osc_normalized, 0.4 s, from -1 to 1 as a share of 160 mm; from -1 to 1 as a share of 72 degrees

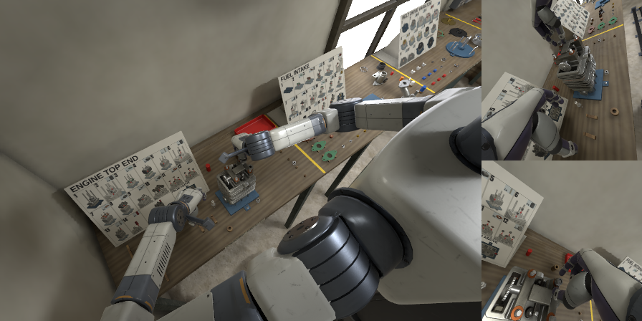R 479 74 229, 0 0 -100, 98 -20 0, 15, tips 14 26 124, 15 68 125, 7 44 67, -10 42 59, -21 40 54. L 417 297 170, 0 0 -100, -67 74 0, 81, tips 15 2 124, 24 -95 125, 6 -95 125, -10 -40 66, -21 -39 59. Base. Camera 88 344 950, 44 -31 -84, -58 -82 0

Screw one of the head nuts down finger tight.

[-0.001, 0.001, 0.012, 0.000, 0.000, 0.198, 0.71, 0.005, 0.008, 0.001, 0.000, 0.000, 0.000, 0.000, 0.004, 0.009, 0.001, -0.006, 0.031, -0.003, 0.003, 0.019, 0.000, 0.000, 0.000, 0.000, 0.000, 0.000, -0.70, 0.000, 0.000, 0.000, 0.000, 0.000, 0.000, 0.000, 0.000, 0.000, 0.000, 0.000, 0.000, 0.000, 0.000, 0.000, 0.000, 0.000, 0.000]
